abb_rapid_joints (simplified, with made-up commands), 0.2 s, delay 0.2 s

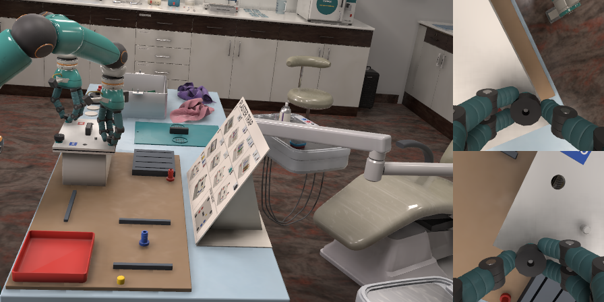R joints 156 31 -117 84 -39 69 122, 473 47 152, 0 0 -100, -50 86 0, 19, tips 0 -18 145, 12 16 146, -12 18 147. L joints 125 91 -73 137 -61 92 -134, 329 220 153, 0 0 -100, -87 49 0, 19, tips 0 18 146, 12 -17 147, -12 -19 147. Torso joints 405. Base. Camera 571 -1431 720, 14 92 -37, 99 -11 10
T_ROB_R: MoveAbsJ [155.9,31.1,-117.3,83.7,-39.4,69.1,121.8], v10, fine, tool0;
T_ROB_R: g_MoveTo 18.6;
T_ROB_R: Set_thumb [0.0,-18.5,145.1];
T_ROB_R: Set_index [11.5,16.4,146.2];
T_ROB_R: Set_middle [-11.5,18.1,146.8];
T_ROB_L: MoveAbsJ [125.4,91.2,-72.9,137.1,-61.3,91.5,-134.3], v10, fine, tool0;
T_ROB_L: g_MoveTo 18.8;
T_ROB_L: Set_thumb [0.0,18.2,145.5];
T_ROB_L: Set_index [11.5,-16.7,146.7];
T_ROB_L: Set_middle [-11.5,-18.7,147.5];
Set_torso [405.1];
Set_base [0.0,0.0,0.0];

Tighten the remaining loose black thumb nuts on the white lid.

T_ROB_R: MoveAbsJ [155.8,31.1,-117.3,83.6,-39.6,69.1,121.4], v10, fine, tool0;
T_ROB_R: g_MoveTo 33.0;
T_ROB_R: Set_thumb [0.0,-25.6,145.1];
T_ROB_R: Set_index [11.5,25.9,146.1];
T_ROB_R: Set_middle [-11.5,25.1,146.7];
T_ROB_L: MoveAbsJ [125.4,91.2,-73.0,137.1,-61.2,91.6,-134.1], v10, fine, tool0;
T_ROB_L: g_MoveTo 33.3;
T_ROB_L: Set_thumb [0.0,25.3,145.5];
T_ROB_L: Set_index [11.5,-25.7,146.7];
T_ROB_L: Set_middle [-11.5,-26.7,146.4];
